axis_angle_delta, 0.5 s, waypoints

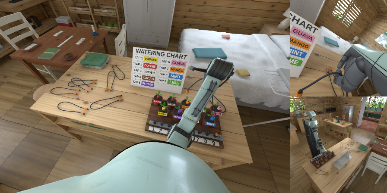R 673 -208 1066, 20 -8 -98, 92 -34 21, 0, tips 22 44 129, 25 68 131, 8 53 90, -13 48 80. Base. Camera 102 18 1548, 59 15 -79, 25 -97 0

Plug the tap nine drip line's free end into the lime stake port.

position: 1.5 -0.7 -1.1; rotation: 0.47 0.02 -0.88 12.7; gripper: 0.1; thumb: 0.0 0.0 0.0; index: 0.0 0.0 0.0; middle: 0.0 0.0 0.0; ring: 0.0 0.0 0.0
base: 0.0 0.0 0.0
